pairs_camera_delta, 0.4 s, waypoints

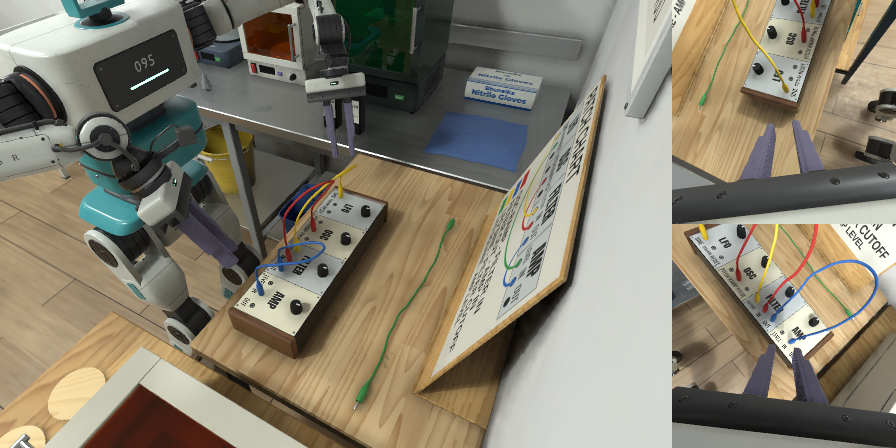R -184 50 698, 51 66 56, 21 53 -82, 28. L 18 -168 949, 13 94 31, -99 9 13, 28. Base. Camera 657, -4 -72 -69

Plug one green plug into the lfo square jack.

R: position x=-20 y=+23 z=-36 rotation rx=-6.0 ry=-20.0 rz=-1.1 | L: position x=+20 y=-13 z=+6 rotation rx=+15.5 ry=+7.2 rz=+4.2
